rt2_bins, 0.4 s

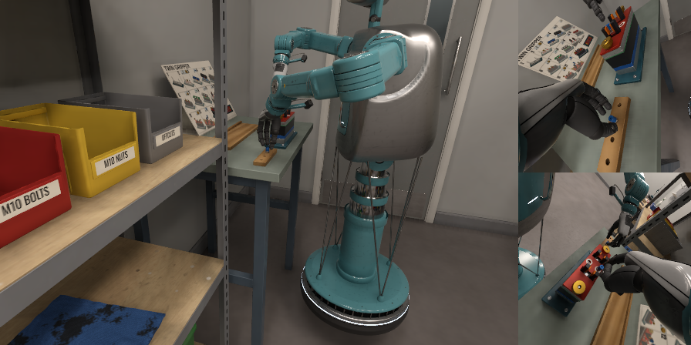R 383 -79 997, -1 -12 -99, 16 98 -12, 0, tips 32 78 95, 29 110 121, 6 40 64. L 395 202 898, 1 0 -100, -58 82 -1, 26, tips 15 -26 124, 24 -68 125, 6 -68 125. Base. Camera 297 1230 1210, 11 -92 -37, -99 -13 3

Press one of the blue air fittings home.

0 126 128 122 128 128 128 255 128 128 128 128 128 128 128 128 128 128 128 128 128 128 128 186 128 128 128 128 128 128 128 128 128 128 128 128
